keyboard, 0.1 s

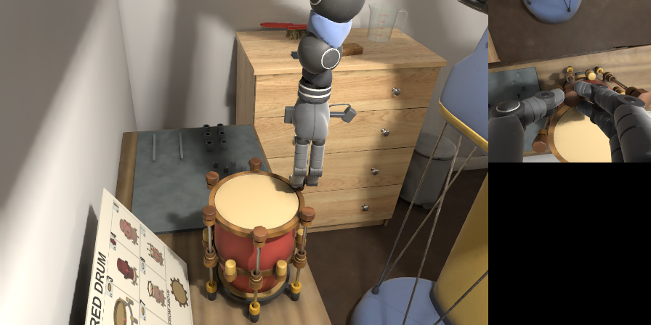R 137 510 679, 0 100 -1, -3 -1 -100, 15, tips 0 -19 176, 15 16 176, -15 22 178. Base. Camera 782, 2 58 81, 100 -3 0

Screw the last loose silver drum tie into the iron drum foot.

> d1 e10 x15
